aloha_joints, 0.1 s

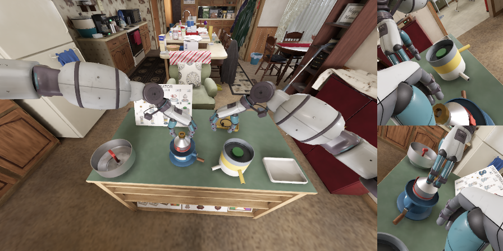R joints 71 52 -48 108 88 -72 -31, 649 -176 979, 0 0 -100, 26 97 0, 56, tips 21 20 153, 30 96 155, 6 96 154. L joints 123 42 -117 109 116 -38 -40, 613 35 973, 0 1 -100, 0 100 1, 56, tips 21 -19 153, 30 -96 154, 6 -96 154. Torso joints 489. Base. Head 0 45. Camera 191 1 1457, 71 0 -71, 0 -100 0
[2.150, 0.732, -2.044, 1.910, 2.028, -0.655, -0.699, 0.47, 0.021, -0.019, 0.153, 0.030, -0.096, 0.154, 0.006, -0.096, 0.154, 1.232, 0.910, -0.834, 1.892, 1.536, -1.255, -0.546, 0.47, 0.021, 0.020, 0.153, 0.030, 0.096, 0.155, 0.006, 0.096, 0.154, 0.489, 0.000, 0.000, 0.000, 0.002, 0.784]

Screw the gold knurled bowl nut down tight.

[2.256, 0.718, -2.187, 1.987, 1.833, -0.472, -0.313, 0.47, 0.021, -0.020, 0.153, 0.030, -0.096, 0.154, 0.006, -0.096, 0.154, 1.230, 0.910, -0.835, 1.891, 1.535, -1.253, -0.547, 0.47, 0.021, 0.020, 0.153, 0.030, 0.096, 0.155, 0.006, 0.096, 0.154, 0.490, 0.000, 0.000, 0.000, 0.002, 0.784]
